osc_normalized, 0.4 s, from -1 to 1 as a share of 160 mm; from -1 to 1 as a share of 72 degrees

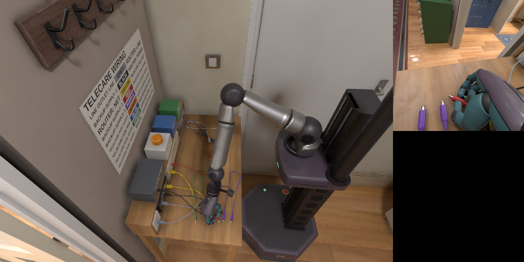R 420 289 801, -34 14 -93, 60 79 -10, 0, tips 18 35 106, 19 57 107, 7 43 65, -10 41 59, -21 40 53. Base. Camera 394 685 1845, 14 -67 -73, -99 -13 -6

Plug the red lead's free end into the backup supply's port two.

[0.115, -0.057, 0.209, 0.009, -0.004, -0.231, 0.99, 0.005, -0.011, 0.008, 0.000, 0.006, 0.004, 0.000, 0.007, -0.001, -0.003, 0.006, -0.006, 0.001, 0.002, -0.007, 0.000, 0.000, 0.000]
